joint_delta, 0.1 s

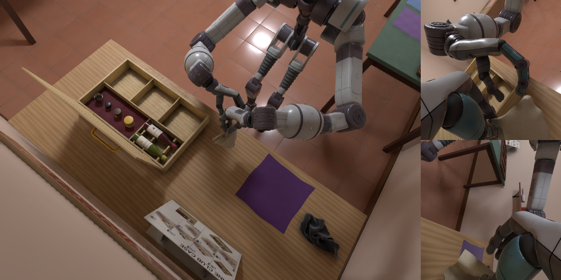R joints 69 22 -30 97 94 -89 -108, 710 24 1061, 42 61 -67, -82 57 0, 38, tips 22 29 153, 30 87 154, 6 87 154. L joints 95 35 -60 87 97 -77 -60, 781 59 1083, 24 -5 -97, 21 98 0, 0, tips 21 -47 155, 30 -66 156, 5 -64 155. Torso joints 480. Base. Camera 1326 247 2197, -36 -18 -91, -60 80 8

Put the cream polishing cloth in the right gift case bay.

R500491492489488507495495t500507499i499497500m500497500 Lt502482494i499513495m501504498 B500500500
